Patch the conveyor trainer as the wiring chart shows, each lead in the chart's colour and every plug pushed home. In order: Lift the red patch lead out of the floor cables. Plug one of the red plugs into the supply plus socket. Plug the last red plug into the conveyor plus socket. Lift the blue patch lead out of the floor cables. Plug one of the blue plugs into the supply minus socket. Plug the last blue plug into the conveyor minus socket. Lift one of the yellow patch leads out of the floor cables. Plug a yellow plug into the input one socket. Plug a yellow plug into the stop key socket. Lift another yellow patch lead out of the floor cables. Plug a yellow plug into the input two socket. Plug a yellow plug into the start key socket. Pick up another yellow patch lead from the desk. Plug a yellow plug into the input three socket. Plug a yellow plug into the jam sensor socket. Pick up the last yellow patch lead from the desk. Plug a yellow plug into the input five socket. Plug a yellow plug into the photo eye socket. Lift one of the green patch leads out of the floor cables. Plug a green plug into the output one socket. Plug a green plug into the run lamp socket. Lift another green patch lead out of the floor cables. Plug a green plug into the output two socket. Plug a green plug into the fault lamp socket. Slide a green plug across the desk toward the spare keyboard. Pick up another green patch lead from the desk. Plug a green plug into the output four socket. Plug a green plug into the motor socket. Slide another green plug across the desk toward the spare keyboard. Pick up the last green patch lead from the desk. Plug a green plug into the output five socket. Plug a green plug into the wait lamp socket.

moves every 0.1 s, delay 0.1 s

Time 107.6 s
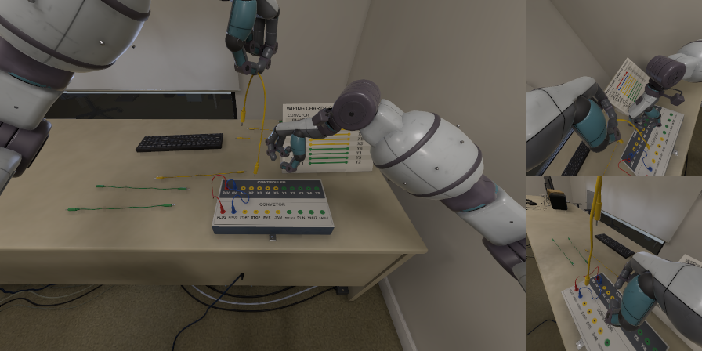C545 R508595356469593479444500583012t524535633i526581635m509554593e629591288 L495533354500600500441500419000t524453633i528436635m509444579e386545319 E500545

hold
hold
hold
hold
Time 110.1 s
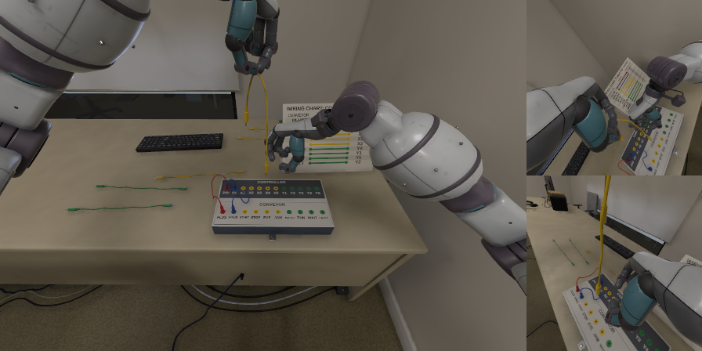C545 R507595355468593479444500583012t524535633i526581635m509554593e628592288 L495533354500600500441500419000t524453633i528436635m509444579e386545319 E500545

R486498490500500502500
R486498491499500502500
R488499492
R491499494500500501500
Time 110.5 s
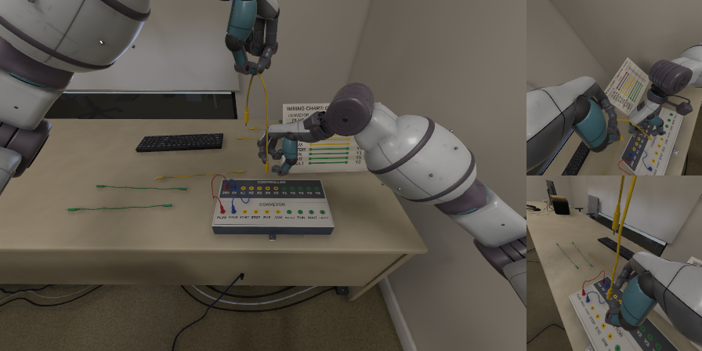C545 R501594351466591478444499583012t524535633i526581635m509554593e625594289 L495533354500600500441500419000t524453633i528436635m509444579e386545319 E500545

R494499496
hold
hold
hold
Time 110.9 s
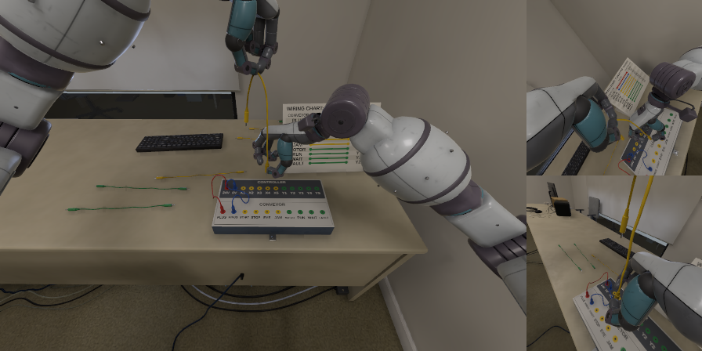C545 R499594349465591479444498583012t524535633i526581635m509554593e625594290 L495533354500600500441500419000t524453633i528436635m509444579e386545319 E500545

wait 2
R502500501
R503500501
R503500502
R503501501
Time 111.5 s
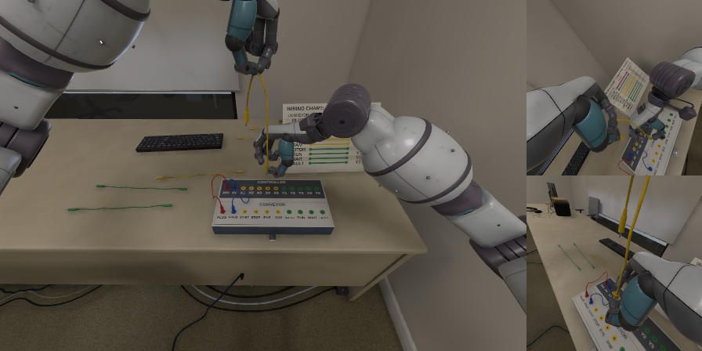C545 R499594350465591479444498583012t524535633i526581635m509554593e625594289 L495533354500600500441500419000t524453633i528436635m509444579e386545319 E500545

hold
R501500500
hold
hold
hold
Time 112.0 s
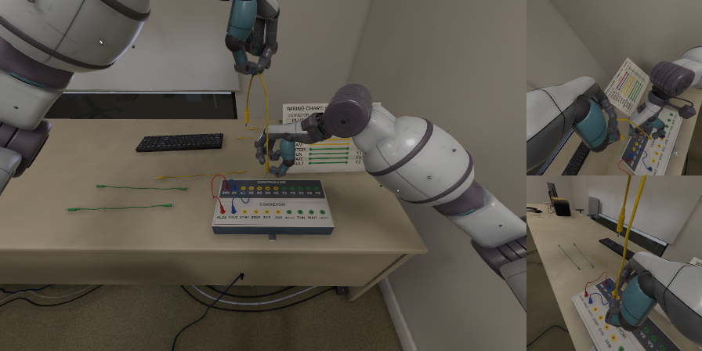C545 R500594350465591479444498583012t524535633i526581635m509554593e626594289 L495533354500600500441500419000t524453633i528436635m509444579e386545319 E500545

Rt500502500i500497500
R499500500t500504500i500495500
hold
Rt500503500i501495500
Ri501495500
Rt500502500i501495500
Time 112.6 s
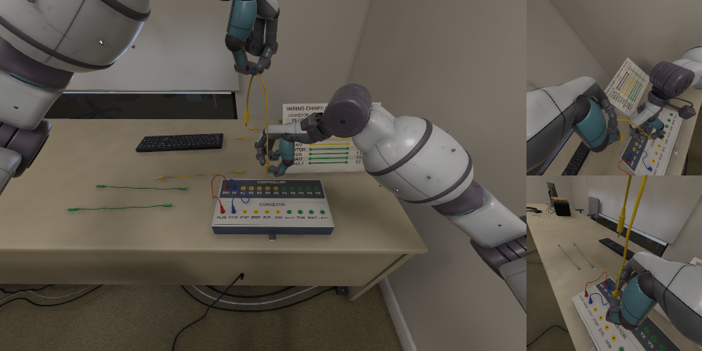C545 R500594350465591479444498583006t524539633i526576635m509554593e625594289 L495533354500600500441500419000t524453633i528436635m509444579e386545319 E500545

Rt500503500i501495500
Rt499504500i500495500
Rt500504500i500495500
Rt500502499i500498499
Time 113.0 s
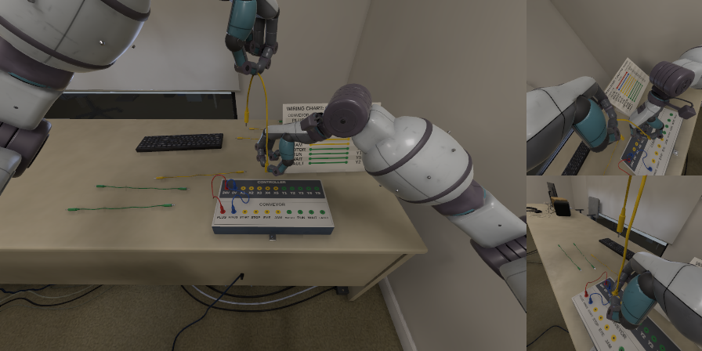C545 R500594350465591479444498583000t524542634i527570636m509554593e625594289 L495533354500600500441500419000t524453633i528436635m509444579e386545319 E500545

Rt501506496i501494496m500500497
Rt502511494i502490493m500499496
Rt502511494m500500496
Rt502512495i503488494m500500496
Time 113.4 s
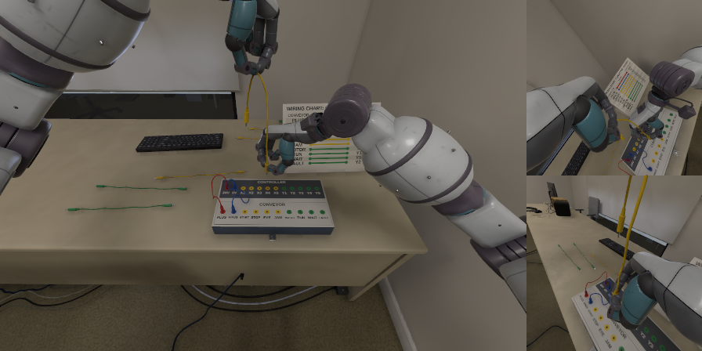C545 R500594350465591479444498583000t524543633i527569635m509554589e625594289 L495533354500600500441500419000t524453633i528436635m509444579e386545319 E500545

Ri502488494m500500496
Rm500500496
Rm500500496
hold
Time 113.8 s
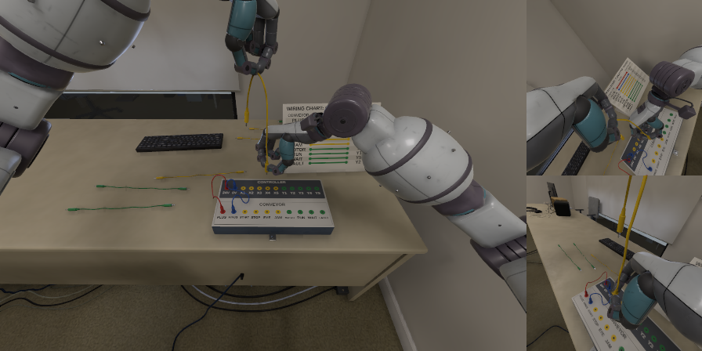C545 R500594350465591479444498583000t524543633i527569635m509554584e625594289 L495533354500600500441500419000t524453633i528436635m509444579e386545319 E500545

Rm500500496
hold
hold
Rm500502498
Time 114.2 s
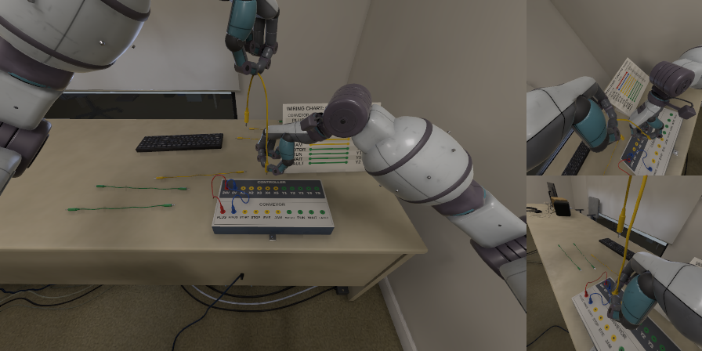C545 R500594350465591479444498583000t524543633i527569635m509554580e625594289 L495533354500600500441500419000t524453633i528436635m509444579e386545319 E500545

hold
hold
R502497500 L498501500
R503493499500499500500 L496502499499501499500
R506486498501498500500 L492505498498501497500
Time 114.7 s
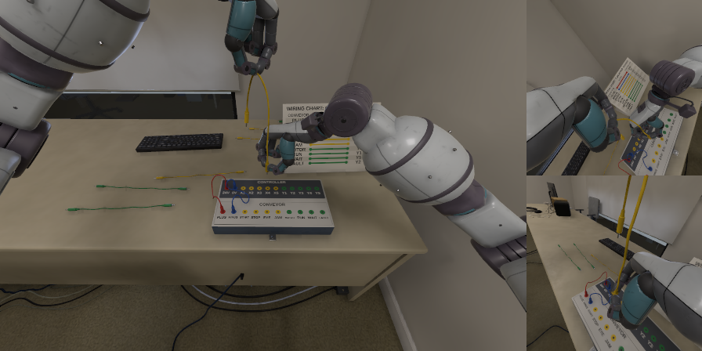C545 R500593350465591479444498583000t524543633i527569635m509556578e626593289 L494533354500600499441500419000t524453633i528436635m509444579e386545318 E500545

R509479497501497499500 L489507497498502497500
R514470497502497499500 L486510496497503496500
R516463496502496499500 L487513496496503495500
R517457495502495499500 L489518496494504494500
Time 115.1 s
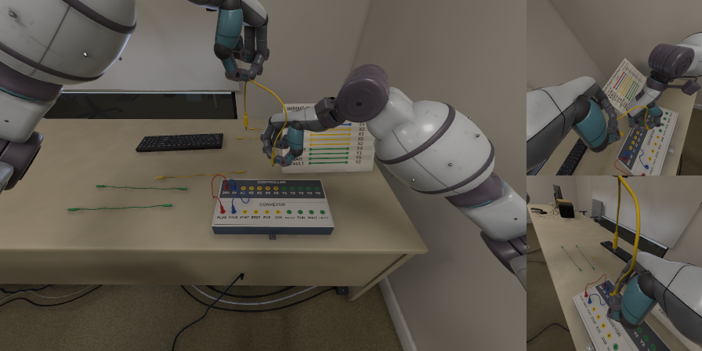C545 R506581348467592480440496580000t524543633i527569635m509556578e629587290 L489537352506600495438500421000t524453633i528436635m509444579e380552314 E500545

R515452495502495499500 L492520496494505493500
R511450496501496498500 L496524496493505492500e485525485
R505449497500497499500 L499526495493505492500e489525486
R498448498500498499500 L504526496493505492500
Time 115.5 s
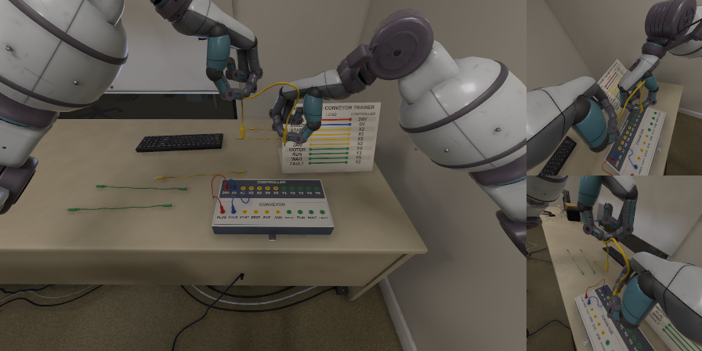C545 R511561347470593480435495576000t524543633i527569635m509556578e629577295 L488547350516598485433499426000t524453633i528436635m509444579e374562309 E500545

R494448499 L509525497494504493500
R491452500500499500500 L513522498495503494500
R490457501 L514519499495503495500
R491465500 L513515499496502496500
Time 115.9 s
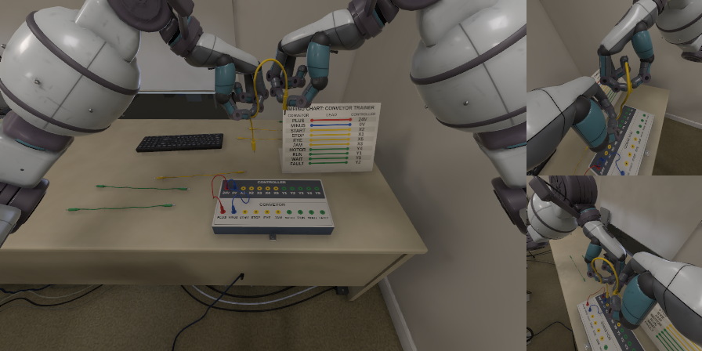C545 R508543346470593480434495575000t524543633i527569635m509556578e625568303 L492555349522595477429500430000t524453633i528436635m509444579e375570307 E500545

R493472500 L510512499497502497500
R495482499 L507508498
R497489500 L504505499499501498500
R498495500
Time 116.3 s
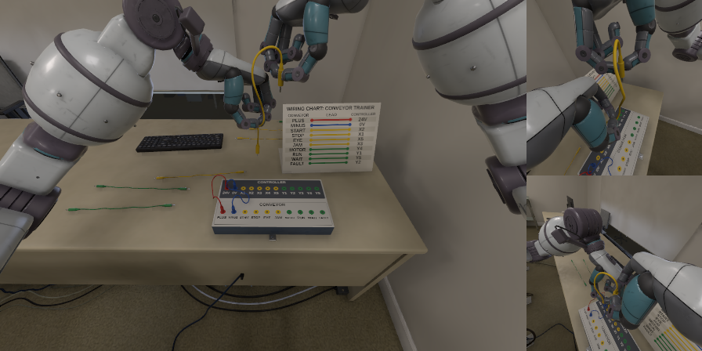C545 R505533346471593480434496575000t524543633i527569635m509556578e619560309 L496560348525593473427500432000t524453633i528436635m509444579e377575306 E500545

hold
L500500500
hold
hold
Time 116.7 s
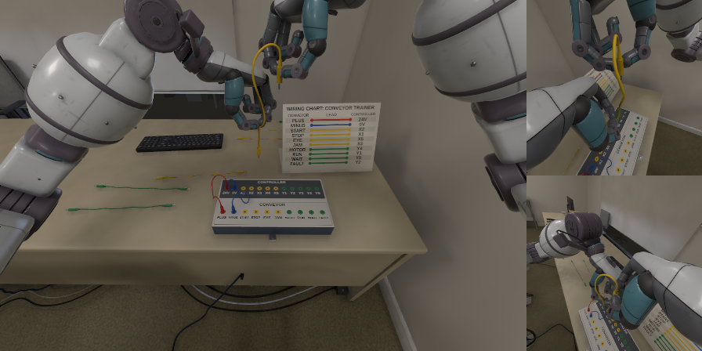C545 R505532346470593480434496575000t524543633i527569635m509556578e619560309 L496560348526593472427500432000t524453633i528436635m509444579e377576306 E500545

hold
hold
hold
hold
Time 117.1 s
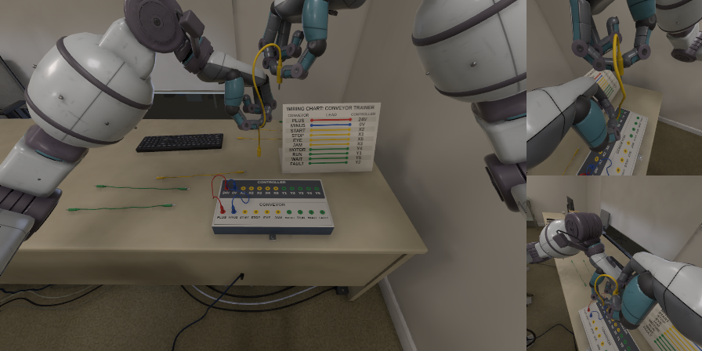C545 R505532346470593480434495575000t524543633i527569635m509556578e619560309 L496560348526593472427500432000t524453633i528436635m509444579e377576306 E500545

Lt501495498
Lt500499499i500499499m500501503
Lt500506500i499490500m500500507
Lt500511501i498484500m500503510
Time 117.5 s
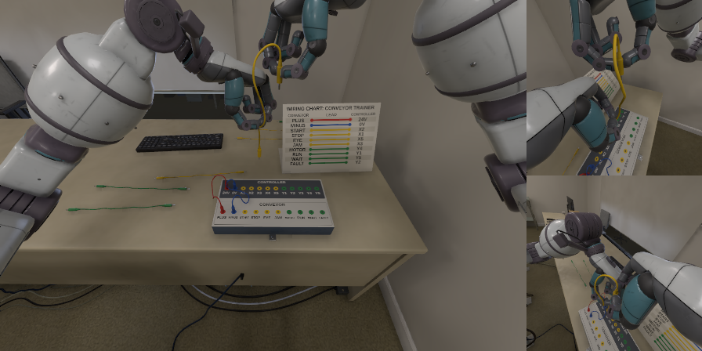C545 R505532346470593480434495575000t524543633i527569635m509556578e619560309 L496560348526593472427500432000t524454633i528434635m509445582e377576306 E500545

Lt500511501i498485501m500501510
Lt500507500m499500507
hold
hold
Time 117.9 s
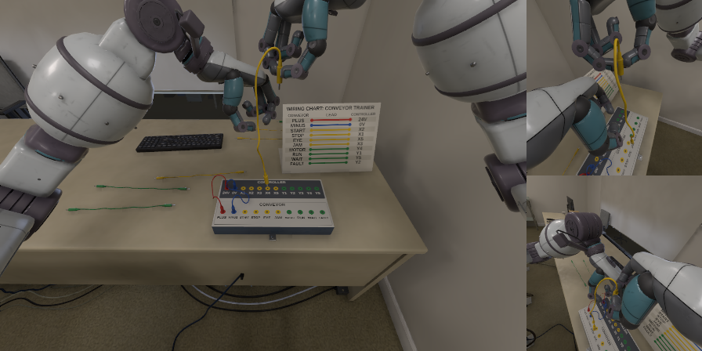C545 R505532346470593480434496575000t524543633i527569636m509556578e619560309 L496560348526593472427500432011t524464634i526419636m508446592e377576306 E500545

hold
hold
L500502500
L500507501
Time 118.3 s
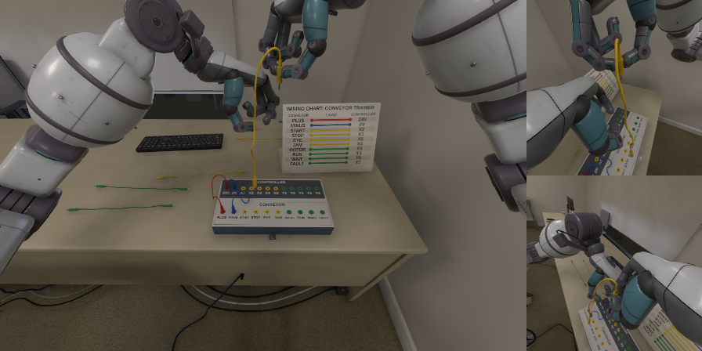C545 R505532346470593480434495575000t524543633i527569636m509556578e619560309 L496560348526593472427500432012t524465633i526419636m508446593e377576306 E500545

L499514501
L499524502
L498532503500500501500
R500500500 L498539503
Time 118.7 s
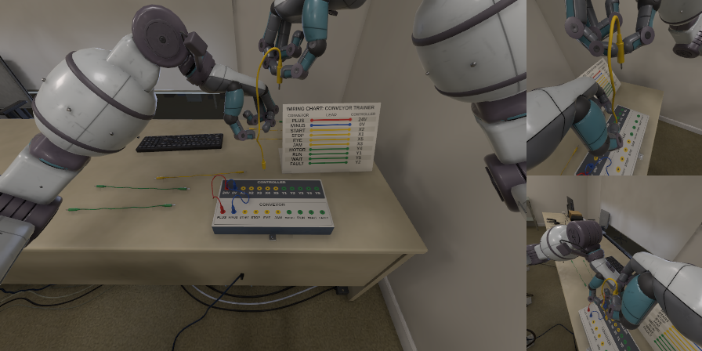C545 R505532346470593480434495575000t524543633i527569636m509556578e619560309 L496567349526593472427500432012t524465633i526419636m508446593e376579304 E500545

L497542503
L497543503
L497541504
L498537503
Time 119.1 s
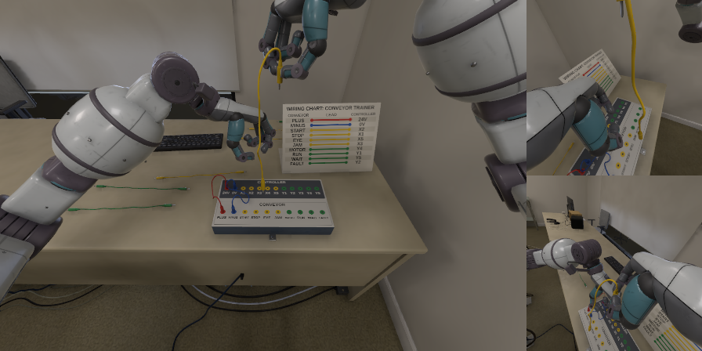C545 R505532346470593480434495575000t524543633i527569636m509556578e619560309 L495584350525593472427499432012t524465633i526419636m508446593e374587298 E500545

L498531502e494511489
Re502497499 L499522501
L499513501
hold
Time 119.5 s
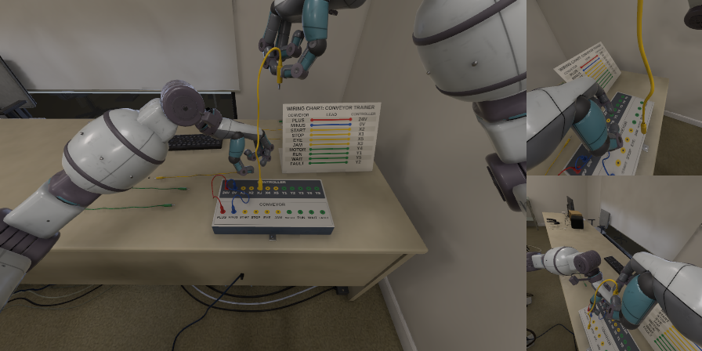C545 R505532346470593480434495575000t524543633i527569636m509556578e620559309 L494596351525593472427500432012t524465633i526419636m508446593e372592293 E500545

L500503500
hold
Rt502511495i502488492
hold
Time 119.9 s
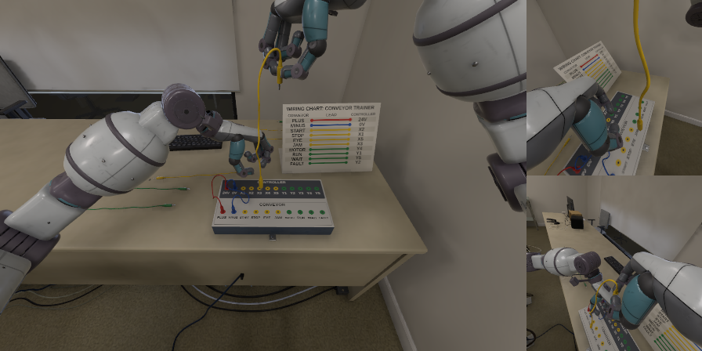C545 R505532346470593480434496575000t524543633i527569635m509556578e620559309 L494597351525593472427499432012t524465633i526419636m508446593e372593293 E500545

hold
hold
hold
hold
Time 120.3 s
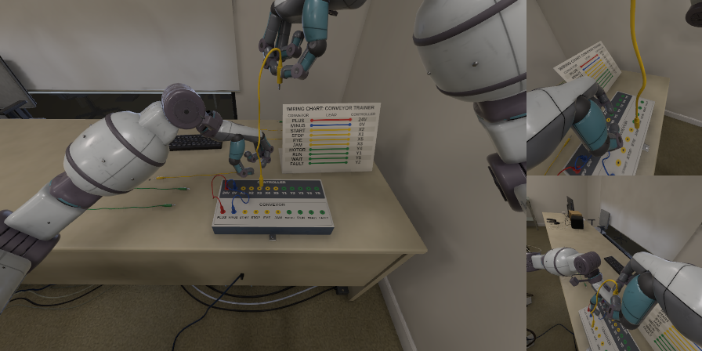C545 R505532346470593480434495575000t524543633i527569635m509556578e620559309 L494597351525593472427499432012t524465633i526419636m508446593e372593293 E500545

hold
hold
hold
hold
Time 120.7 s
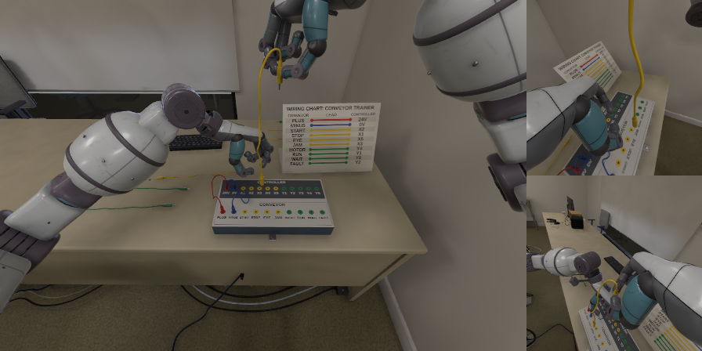C545 R505532346470593480434495575000t524543633i527569635m509556578e620559309 L494597351525593472427500432012t524465633i526419636m508446593e372593293 E500545

hold
hold
hold
hold
